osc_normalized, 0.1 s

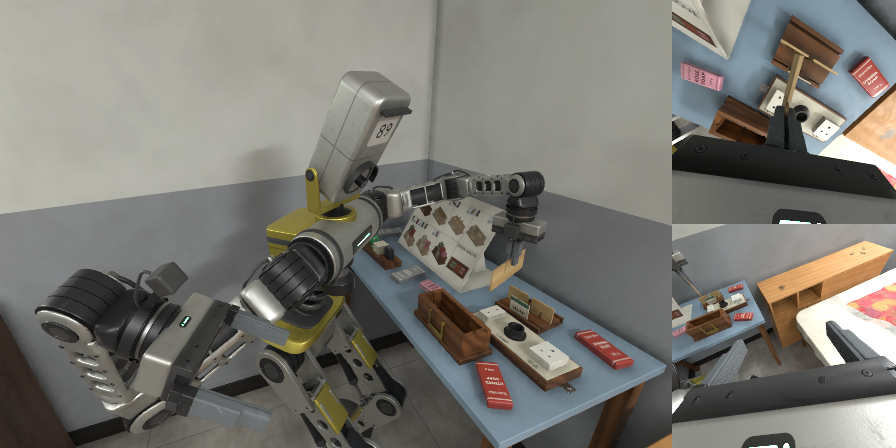R 179 -435 339, 80 38 -46, 46 -88 6, 110. L 444 231 196, 0 0 -100, 91 -42 0, 3. Base. Camera 382 -630 628, -44 81 -38, 89 46 -5

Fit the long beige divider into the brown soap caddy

[0.000, 0.000, 0.000, 0.000, 0.000, 0.000, -1.00, -0.060, -0.063, 0.011, 0.002, -0.005, -0.239, 1.00, 0.000, 0.000, 0.000]
